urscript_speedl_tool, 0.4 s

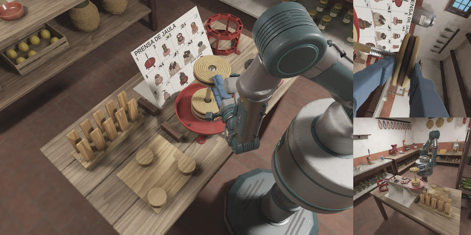R 139 714 634, -24 0 97, 0 -100 0, 34. Base. Camera 1029, 0 83 55, 100 1 0

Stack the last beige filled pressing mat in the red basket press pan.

speedl(in_tool([0.003, -0.139, -0.002, 0.12, 0.00, 0.00]), a=5)
rq_move(254)
set_base([0.000, 0.000, 0.000])
